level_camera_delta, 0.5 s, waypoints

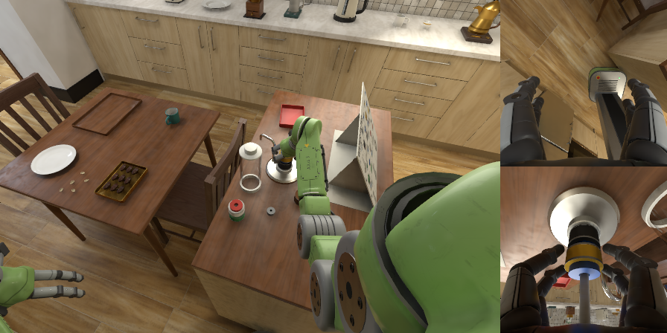R 141 706 649, -9 89 45, -98 1 -22, 56, tips 19 -36 146, 18 37 146, -18 36 146, -18 -36 146. L -452 598 116, 0 100 0, 88 0 47, 126, tips 18 74 147, 18 -74 147, -18 -74 147, -18 74 147. Base. Head -28 50. Camera 799, 0 77 64, 100 0 0

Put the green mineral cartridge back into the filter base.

R502482492500500500503t500499500i500501500m500501500r500499500 L500500500 B500500500 E501500
